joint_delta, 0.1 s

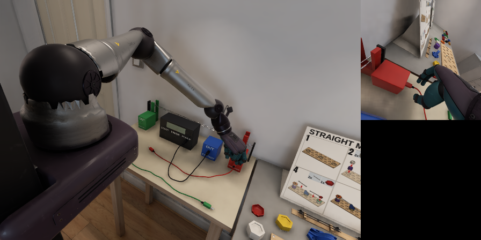R joints -14 86 -55 89 48 24 61, 506 -303 92, 9 -2 -100, -20 -98 0, 29, tips 15 24 124, 23 68 126, 7 68 125, -10 41 60, -22 39 55. Torso joints 856. Base. Camera -133 -303 582, 81 32 -49, 42 -90 10

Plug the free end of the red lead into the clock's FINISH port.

R467402584622493358380499t500502500i500500500m500500500r500499505l500501503 B500500500
